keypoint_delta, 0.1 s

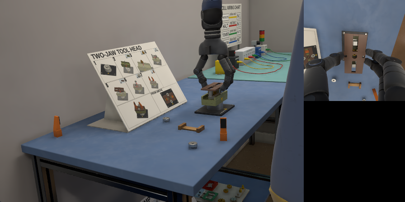R 222 270 1257, 1 100 -1, 83 -2 -55, 57, tips 0 -40 176, 15 40 178, -15 40 178. Camera 1233, -2 25 97, 100 7 0

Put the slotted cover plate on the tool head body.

R500504500512499492487500509t500510498i500492499m500492499
